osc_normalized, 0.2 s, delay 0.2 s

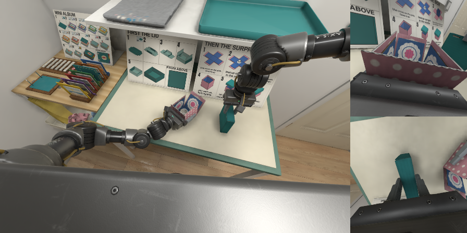R 468 -235 132, 0 -1 -100, 7 100 -1, 35. L 523 -34 47, 72 -67 -17, -68 -73 0, 100. Base. Head 3 59. Camera 118 4 635, 52 3 -85, 6 -100 0

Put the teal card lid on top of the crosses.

[-0.040, -0.075, 0.147, 0.273, -0.099, -0.123, 0.54, 0.000, 0.000, 0.000, 0.000, 0.000, 0.000, -0.78, 0.000, 0.000, 0.000, 0.000, 0.000]
